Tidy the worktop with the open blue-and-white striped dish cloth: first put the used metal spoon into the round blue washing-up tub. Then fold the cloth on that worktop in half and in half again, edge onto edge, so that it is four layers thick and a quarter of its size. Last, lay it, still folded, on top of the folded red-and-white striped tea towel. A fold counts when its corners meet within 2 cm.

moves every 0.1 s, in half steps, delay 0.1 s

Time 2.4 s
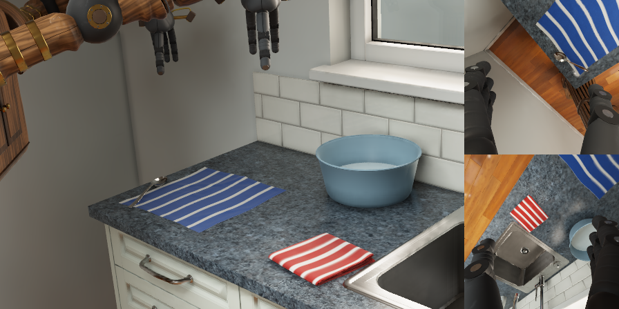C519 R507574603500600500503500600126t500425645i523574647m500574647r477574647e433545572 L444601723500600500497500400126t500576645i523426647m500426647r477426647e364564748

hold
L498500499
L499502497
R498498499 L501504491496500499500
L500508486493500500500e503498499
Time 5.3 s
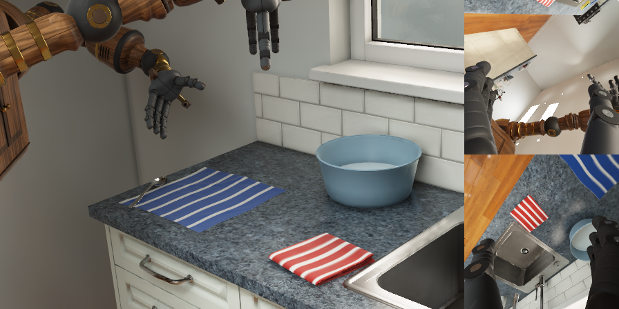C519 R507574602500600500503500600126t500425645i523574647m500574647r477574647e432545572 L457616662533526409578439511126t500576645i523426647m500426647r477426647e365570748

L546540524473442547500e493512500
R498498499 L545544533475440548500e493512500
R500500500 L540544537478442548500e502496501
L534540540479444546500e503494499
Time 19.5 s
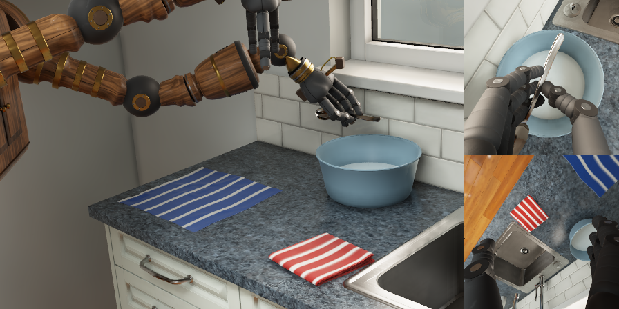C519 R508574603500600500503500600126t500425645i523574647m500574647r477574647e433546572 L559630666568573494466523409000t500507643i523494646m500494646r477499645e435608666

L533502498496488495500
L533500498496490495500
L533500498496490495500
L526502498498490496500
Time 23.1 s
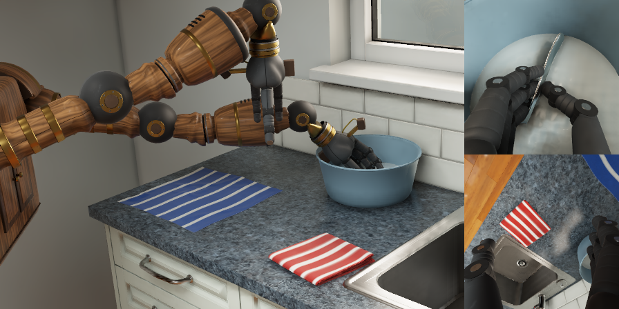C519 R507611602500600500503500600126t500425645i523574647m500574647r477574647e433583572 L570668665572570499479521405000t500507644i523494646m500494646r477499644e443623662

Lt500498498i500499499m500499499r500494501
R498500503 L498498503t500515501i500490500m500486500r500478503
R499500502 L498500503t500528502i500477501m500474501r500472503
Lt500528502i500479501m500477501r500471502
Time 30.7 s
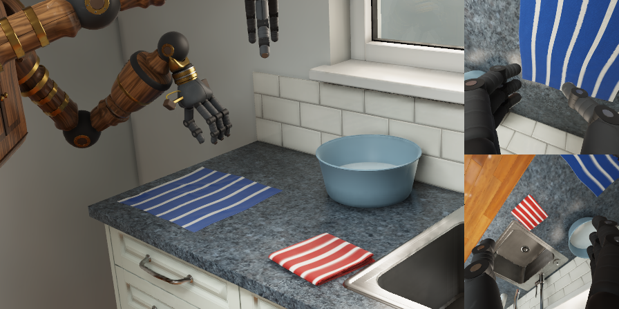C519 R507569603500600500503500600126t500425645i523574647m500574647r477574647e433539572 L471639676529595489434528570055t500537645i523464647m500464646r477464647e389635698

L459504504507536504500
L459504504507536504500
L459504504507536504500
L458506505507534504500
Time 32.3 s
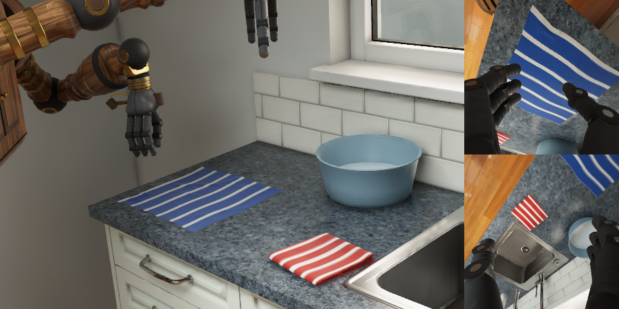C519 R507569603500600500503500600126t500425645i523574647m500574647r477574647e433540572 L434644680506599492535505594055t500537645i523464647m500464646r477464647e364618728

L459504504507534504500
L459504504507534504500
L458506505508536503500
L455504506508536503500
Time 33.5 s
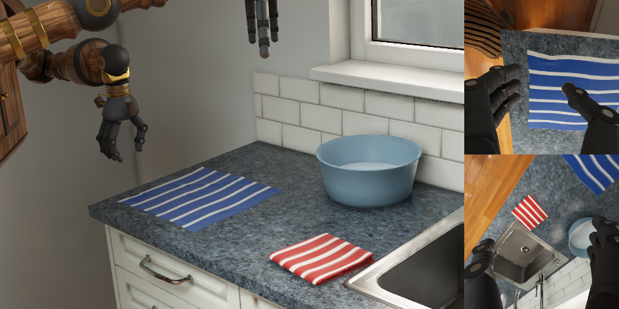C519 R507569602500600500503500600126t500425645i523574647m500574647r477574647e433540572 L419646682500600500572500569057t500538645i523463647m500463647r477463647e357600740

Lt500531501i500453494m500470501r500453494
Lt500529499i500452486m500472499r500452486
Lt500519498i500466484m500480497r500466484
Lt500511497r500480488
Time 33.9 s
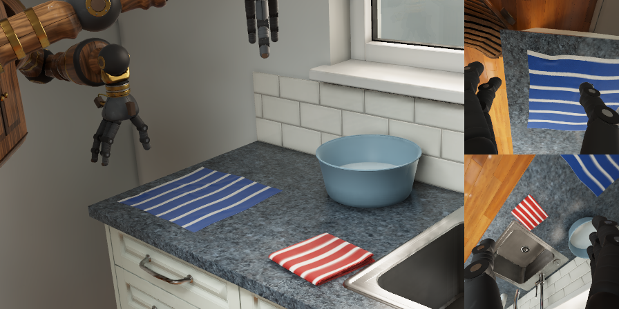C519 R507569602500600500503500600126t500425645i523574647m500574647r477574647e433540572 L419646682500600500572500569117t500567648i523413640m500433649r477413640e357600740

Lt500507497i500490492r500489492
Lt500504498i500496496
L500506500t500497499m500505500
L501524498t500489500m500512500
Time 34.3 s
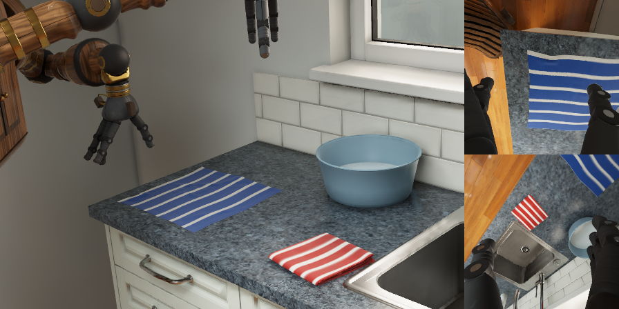C519 R507569602500600500503500600126t500425645i523574647m500574647r477574647e433540572 L419646682500600500572500569126t500575645i523401633m500426647r477398630e357600740

L502540497t500489500i500496496
L502546497501502498500t500490499m500510499
L503546499t500492499m500510499
L504546498t500494499m500511499
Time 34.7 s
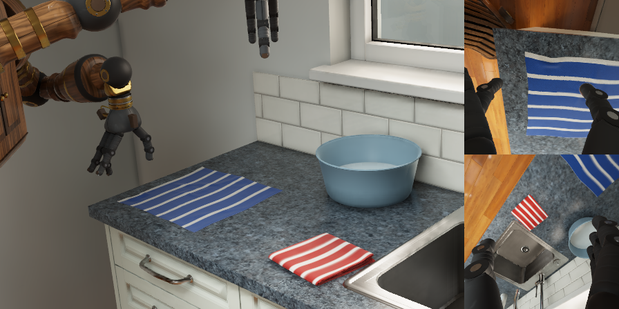C519 R507569603500600500503500600126t500425645i523574647m500574647r477574647e433540572 L419655681501600500573499568104t500562645i523402633m500440647r477398629e352614732

L502546497t500494500m500512500
L502544497t500494500m500512500
L501542498t500493500m500513500
L500536500t500492500m500512500
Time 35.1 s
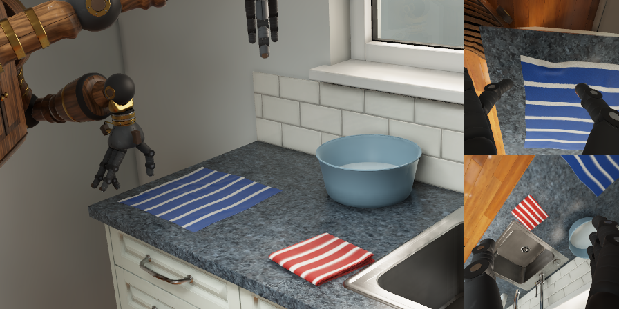C519 R507569602500600500503500600126t500425645i523574647m500574647r477574647e433540572 L420666681501600500573499568084t500556645i523402633m500454646r477398629e347626721

L500532500t500491500m500512500
L500530500t500491500m500510500
L498526499t500491500m500505500
Lt500491500m500504500
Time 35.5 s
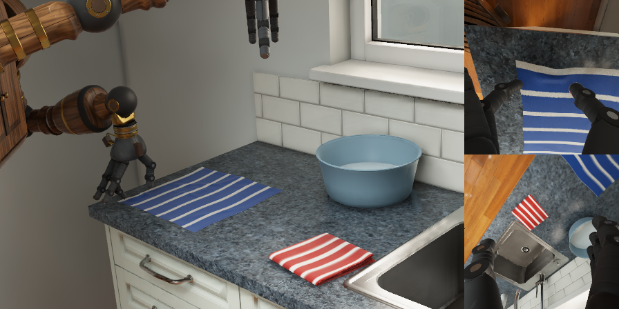C519 R507569602500600500503500600126t500425645i523574647m500574647r477574647e433540572 L420673681501600500573499568062t500547645i523402633m500467646r477398629e343631714

Lt500491500
Lt500489500
Lt500497499i500496496m500506499
L499500502t500499500i500495496m500501500
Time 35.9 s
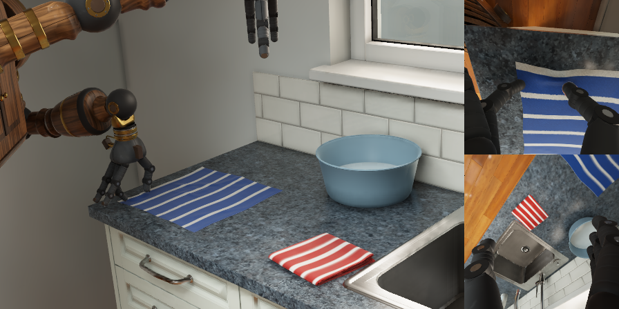C519 R507569602500600500503500600126t500425645i523574647m500574647r477574647e433540572 L420674681501600501573499568049t500537645i523402633m500470646r477398629e342632713

Lt500498500m500502500
Lt500499500m500498500
L500502500501500498500t500495500m500498500
R499500497 L500506500t500494499i500499499m500507498r500501501
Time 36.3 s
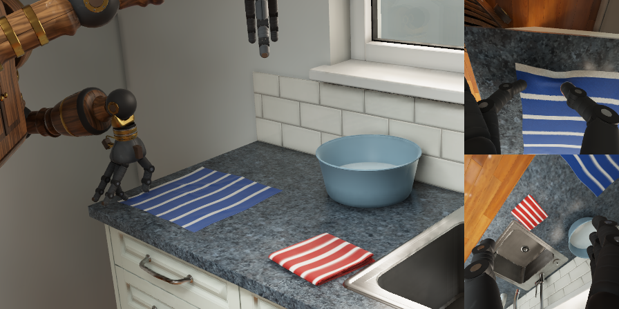C519 R507568603500600500503500600126t500425645i523574647m500574647r477574647e432538572 L420674681501600501573499569046t500536645i523399630m500472646r477398629e342632713

L500508500t500489498i500503502m500516496r500504503
L500508500t500498500i500499498m500498501r500500499
L500506500i500497497m500493502
L500506500i500498498r500497497
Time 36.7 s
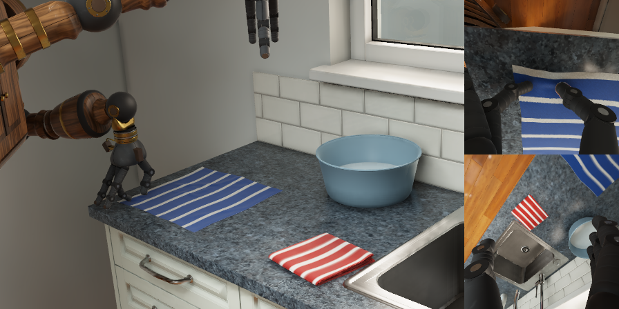C519 R507569602500600500503500600126t500425645i523574647m500574647r477574647e433540572 L420676681501600501573498568033t500529644i523403634m500478645r477400631e341633712

L498500499i500498498m500492502r500498499
Li500498498m500491502
Li500498498m500492501
Li500497497m500492501
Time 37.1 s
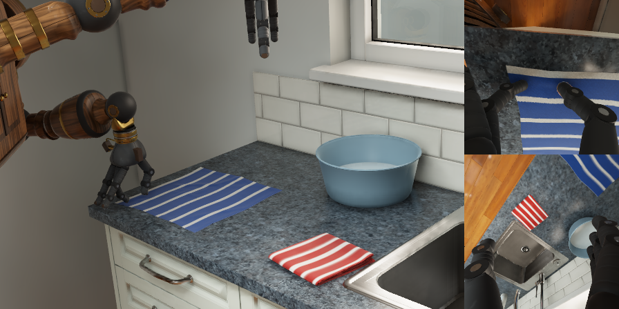C519 R507569602500600500503500600126t500425645i523574647m500574647r477574647e433540572 L420676681501600501573498568040t500531645i523404635m500473646r477397629e341633712

hold
Lm500494502
Li500495496
R497498501 L497504501m500495502
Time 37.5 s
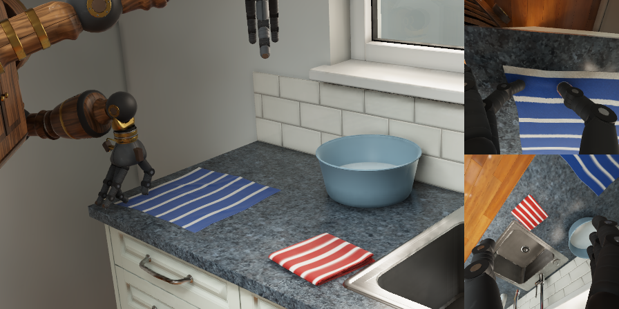C519 R507569602500600500503500600126t500425645i523574647m500574647r477574647e433540572 L420676681501600501573498569044t500531645i523405636m500470646r477397629e341633712

L499508502
Li500496496
L502508501i500496496
Lm500496502
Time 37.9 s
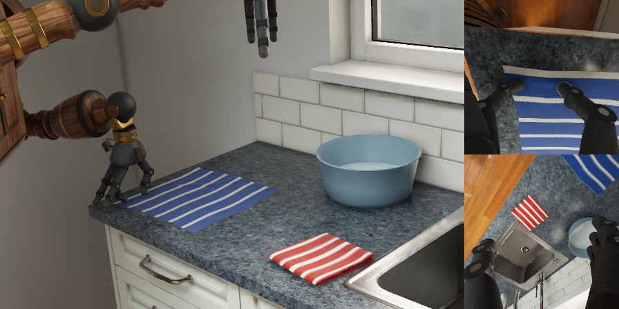C519 R507569602500600500503500600126t500425645i523574647m500574647r477574647e433540572 L420676681501600501573499568044t500531645i523401632m500469646r477397629e341633712

hold
Lt500496500m500501501
L502506501t500495500m500504501
L504504505
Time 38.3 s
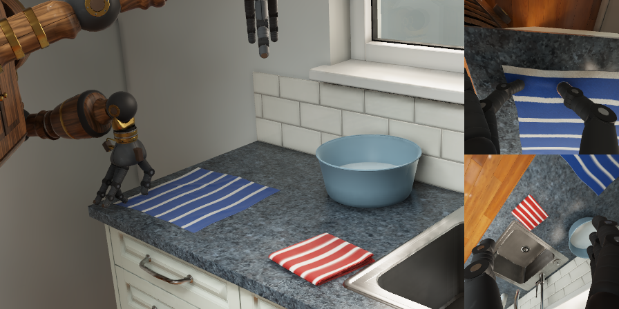C519 R507568602500600500503500600126t500425645i523574647m500574647r477574647e433540572 L420676681501600500573499568043t500530645i523401633m500469646r477397629e342633712

L504504508t500495500m500505500
L504504508t500495500m500505500
L503504507m500505500
L504502505t500495500
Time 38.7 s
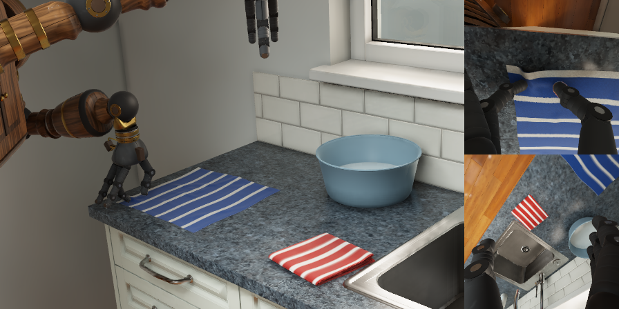C519 R507569602500600500503500600126t500425645i523574647m500574647r477574647e433540572 L421676682501600501573499568033t500524645i523401633m500473646r477397629e342632713

L506502506t500496500m500504500
L504504505t500496500m500504500
L504504505t500496500
L504504505t500496501m500503501
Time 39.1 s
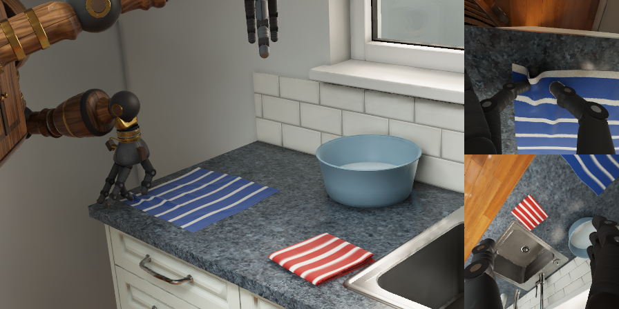C519 R507569602500600500503500600126t500425645i523574647m500574647r477574647e433540572 L422676683501600501573498568024t500520645i523401633m500478646r477397629e343632713

L504504505t500496501m500503501
L504504505t500496500m500503501
L506504506t500495500m500504500
L506504506t500495500m500504500
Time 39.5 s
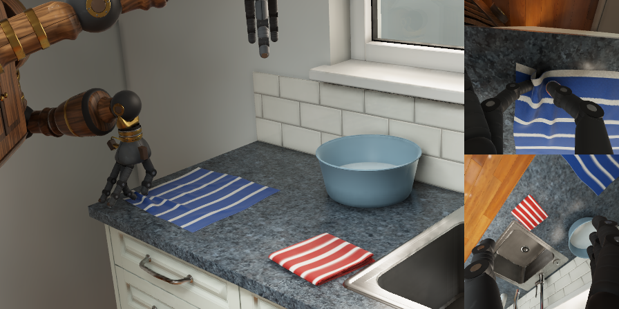C519 R507569602500600500503500600126t500425645i523574647m500574647r477574647e433540572 L423676684501600501573498568016t500515645i523401633m500481646r477397629e344632714

L503504507m500504500
R499500502 L502504504t500496501m500503501
L502504504t500496501m500503501
Lt500496501m500503501
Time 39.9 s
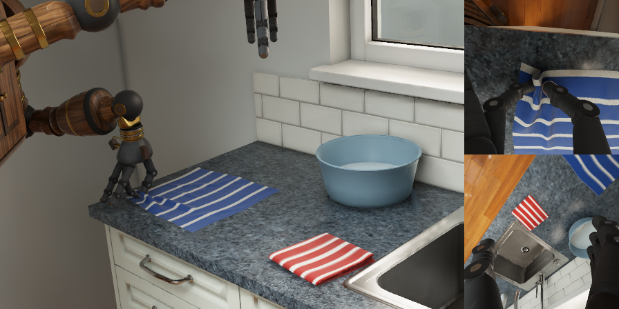C519 R507569602500600500503500600126t500425645i523574647m500574647r477574647e433540572 L424676684502600501573498568006t500510645i523401633m500486646r477397629e344631714

L501504503t500495500m500504500
Lt500495500m500505500
Lt500495500m500505500
Lt500499500m500501500
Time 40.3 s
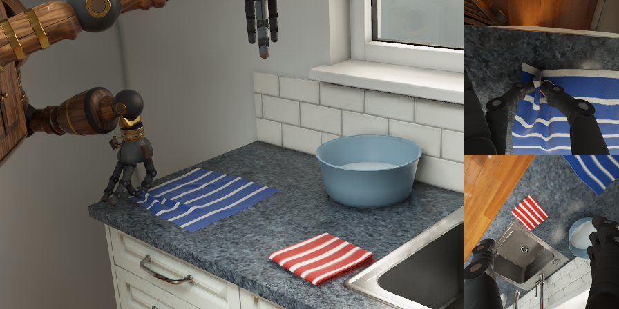C519 R507569602500600500503500600126t500425645i523574647m500574647r477574647e433540572 L424675685502600501573498568001t500506646i523401633m500488647r477397629e345631715

L502496501t500495497i500497497m500507497r500501501
L507480507t500491496i500500499m500513495r500504503
R502500501 L514460515t500490495i500504503m500514494r500508506
L520446521i500505504
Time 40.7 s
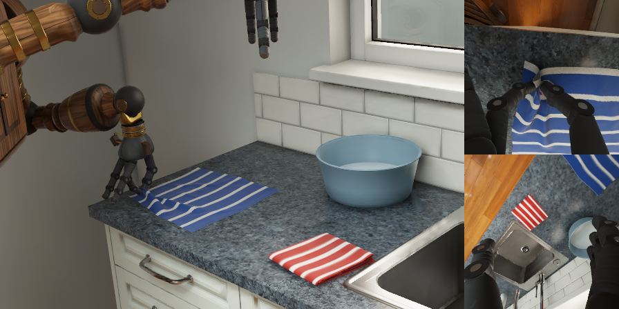C519 R507569602500600500503500600126t500425645i523574647m500574647r477574647e433541572 L425672686501600501573498569000t500506646i523403634m500488647r477400632e346630717

L523442523i500505503r500506505
L530444530i500503502r500507504
L541446540r500507504
L549450545r500507504
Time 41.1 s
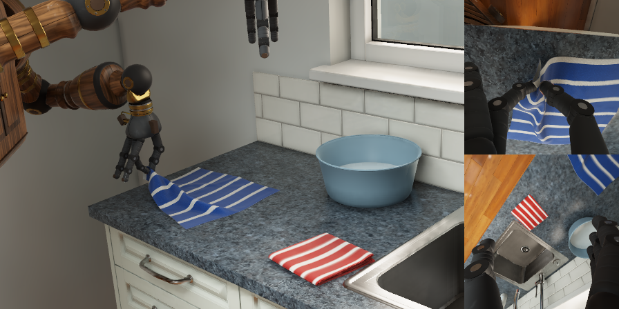C519 R507569602500600500503500600126t500425645i523574647m500574647r477574647e433540572 L432660692501600501573498568000t500506646i523412641m500488647r477409638e355619728

L553456550i500498499r500507504
L555468554
L558480554r500506503
L558498554500500500500r500506503
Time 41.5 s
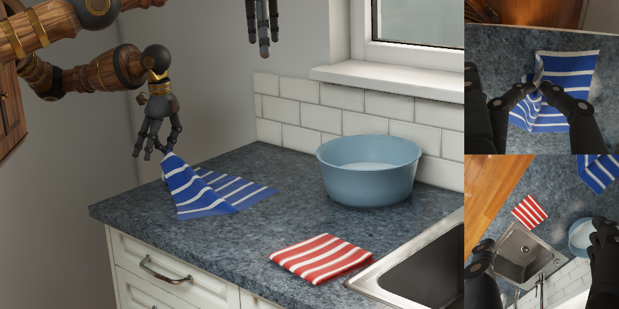C519 R507569602500600500503500600126t500425645i523574647m500574647r477574647e433540572 L444652703501600501573499569000t500506646i523412641m500488647r477416642e364611733

L556516552r500505503
L553530550502500501500r500504502
R496498499 L548536547502500501500
L546540546500500500500
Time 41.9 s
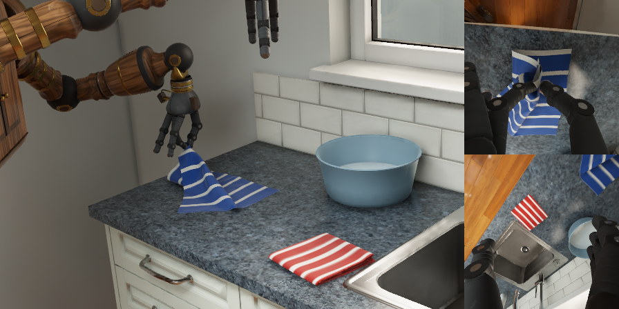C519 R507569603500600500502500600126t500425645i523574647m500574647r477574647e433540572 L456656715500600500573500569000t500506646i523411640m500488647r477422645e373617727

L547538541500500500500
L530524523
R501500498 L511508505
hold
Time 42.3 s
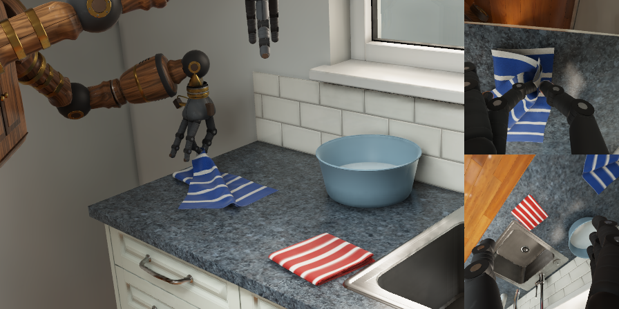C519 R508569602500600500503500600126t500425645i523574647m500574647r477574647e433540572 L464662722499600499573501569000t500506646i523411640m500488647r477423645e381622720

hold
hold
L496500502
hold
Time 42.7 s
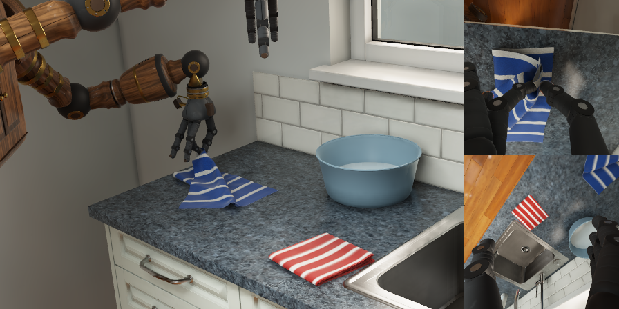C519 R507568602500600500503500600126t500425645i523574647m500574647r477574647e433540572 L464662722500600500573500569000t500506646i523411640m500488647r477423645e381622720

L504506508
L510516517
L515524524
L516526526501500498500
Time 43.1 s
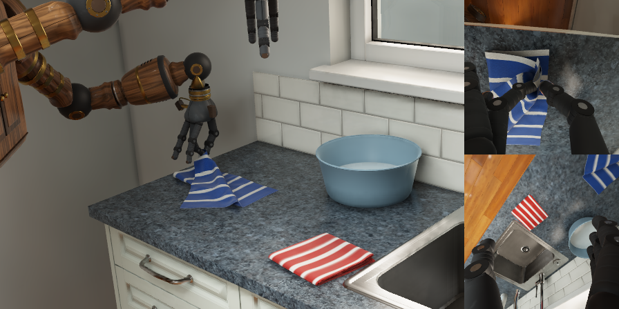C519 R507569602500600500503500600126t500425645i523574647m500574647r477574647e433540572 L466665725499600500573501569000t500506646i523411640m500488647r477423645e382622720

L514526522
L510526517
L508524513
L505524511
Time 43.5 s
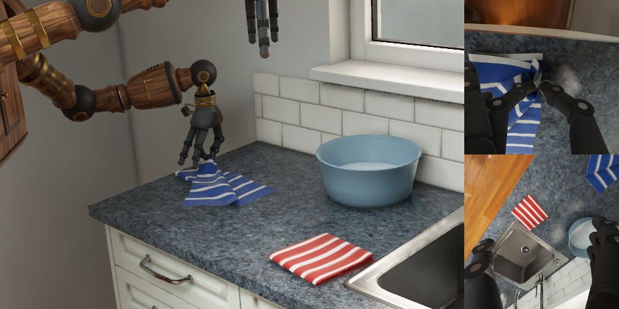C519 R507569603500600500503500600126t500425645i523574647m500574647r477574647e433540572 L469671729500600500573500569000t500506646i523411640m500488647r477423645e384623718

L503518507
L502508501
hold
hold
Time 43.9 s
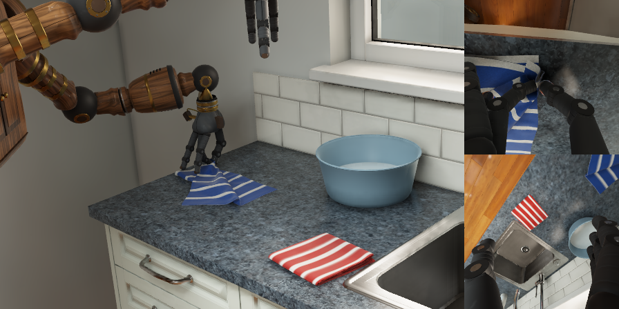C519 R507569603500600500503500600126t500425645i523574647m500574647r477574647e433540572 L470674730500600500573500569000t500506646i523411640m500488647r477423645e385624716

hold
hold
L502496508
L504494515
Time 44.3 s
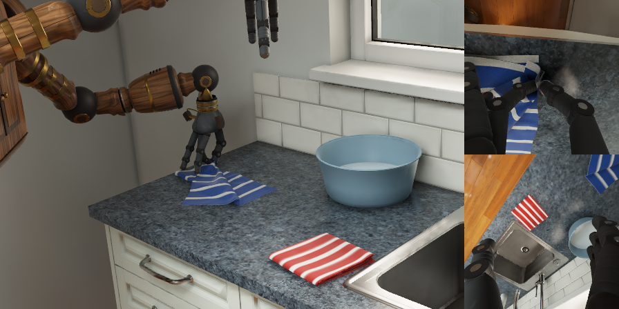C519 R507569602500600500503500600126t500425645i523574647m500574647r477574647e433540572 L470674731500600500573500569000t500506646i523411640m500488647r477423645e385624716

L508494517
L509496516
R497498501 L507500514
L504504515
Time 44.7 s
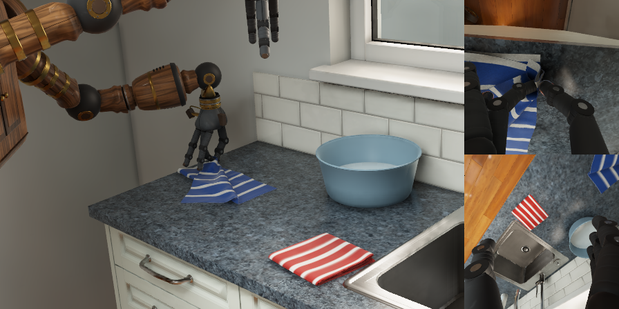C519 R507569602500600500503500600126t500425645i523574647m500574647r477574647e433541572 L472673734500600500573500568000t500506646i523411640m500488647r477423645e388622717

L500502510
L499500504
hold
hold
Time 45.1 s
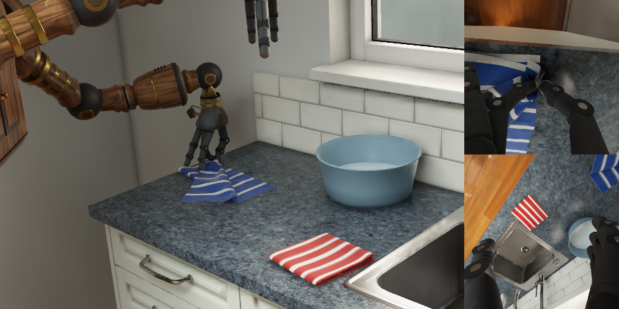C519 R507569603500600500503500600126t500425645i523574647m500574647r477574647e432538572 L472674736500600500573500569000t500506646i523411640m500488647r477423645e389622717

hold
hold
L499500497
L501500496
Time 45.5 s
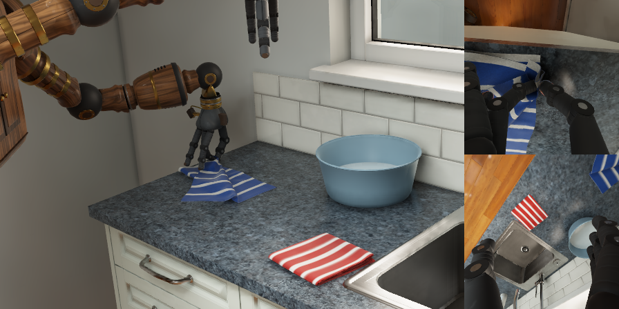C519 R507569603500600500503500600126t500425645i523574647m500574647r477574647e432538572 L472674736500600500573500569000t500506646i523411640m500488647r477423645e389622717

hold
L500498500
hold
hold
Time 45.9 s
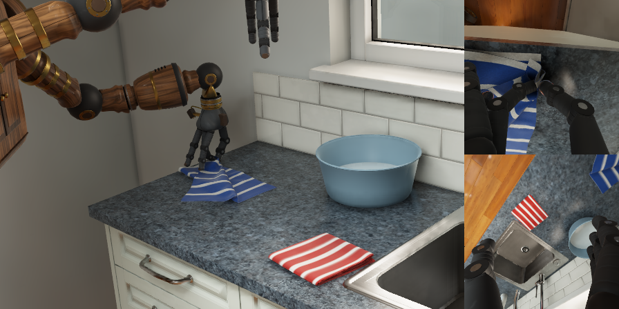C519 R507569602500600500503500600126t500425645i523574647m500574647r477574647e433540572 L472674736500600500573500569000t500506646i523411640m500488647r477423645e389622716

L502498501t500493496i500499499m500512495r500497499
L503498502t500503499i500495496m500503498r500489494
L503500502t500515499i500494495m500492499r500482490
L502500504t500518500i500488490m500488500r500484490
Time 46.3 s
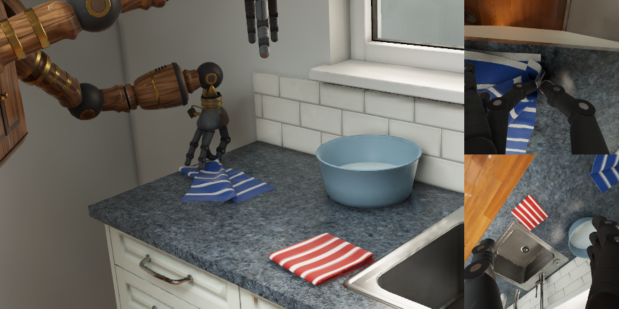C519 R507569602500600500503500600126t500425645i523574647m500574647r477574647e433540572 L473674736500600500573500569001t500508645i523409638m500489646r477417642e389622716

L504498505t500517500i500489491m500487501r500487491
L504498505t500510500m500493501r500490492
R497498501 L504498505t500504500i500496497
L507498507
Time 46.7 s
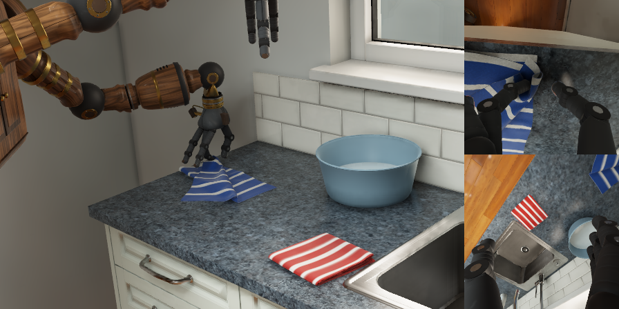C519 R507569603500600500502500600126t500425645i523574647m500574647r477574647e433540572 L473674737500600500573500569029t500524645i523398629m500477647r477400631e390621716

L515498510
R502500497 L518496512
L519490515
L516484516
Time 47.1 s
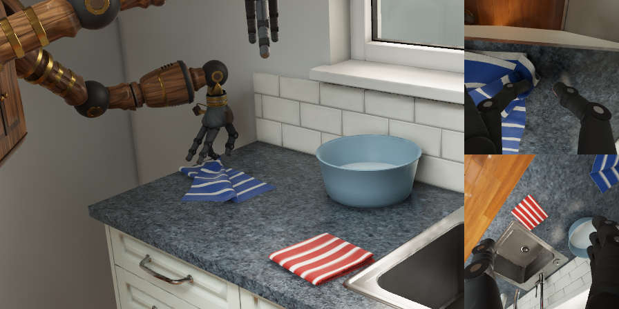C519 R508569602500600500503500600126t500425645i523574647m500574647r477574647e432539572 L477673740500600500573500569030t500525645i523397629m500477647r477398629e394620715

L508468510
L497452501
L482450483
L470456465
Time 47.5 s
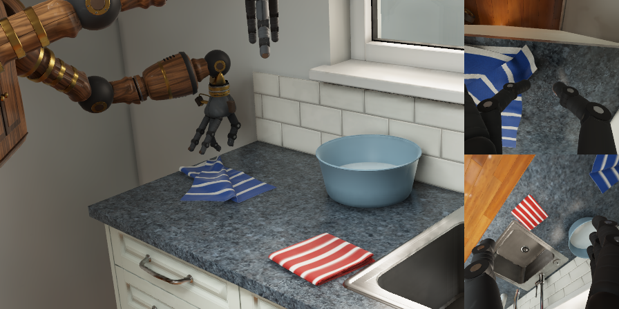C519 R508569603500600500503500600126t500425645i523574647m500574647r477574647e433539572 L478665741500600500573500569030t500525645i523397629m500477647r477398629e397617716

L464462454
L462466453
L475480469
hold
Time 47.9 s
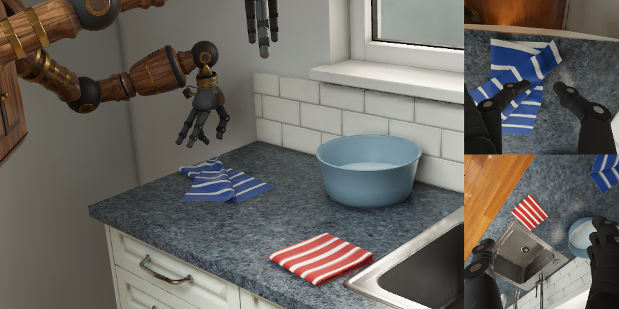C519 R507569602500600500503500600126t500425645i523574647m500574647r477574647e433540572 L470657731501600501573499569030t500525645i523397629m500477647r477398629e388618720

hold
hold
hold
hold
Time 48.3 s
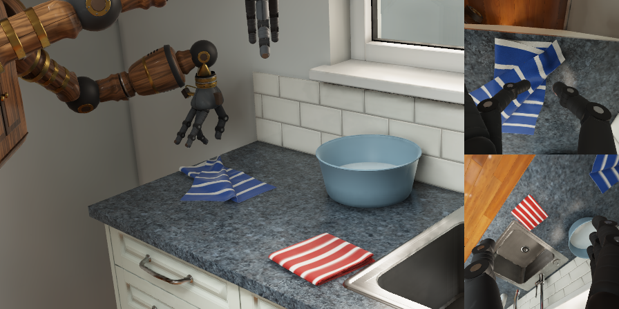C519 R508569603500600500503500600126t500425645i523574647m500574647r477574647e433540572 L470657731500600500573500569030t500525645i523397629m500477647r477398629e387618721

hold
L499498502
hold
hold
